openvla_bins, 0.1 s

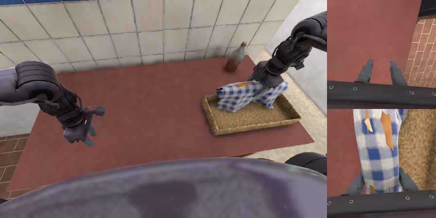R 425 -99 604, -1 44 90, 14 89 -44, 67. L -285 119 503, 3 68 74, 14 73 -67, 36. Base. Camera 594, 0 -51 -86

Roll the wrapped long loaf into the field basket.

129 136 134 128 128 127 151 128 128 128 128 128 128 84 128 128 128
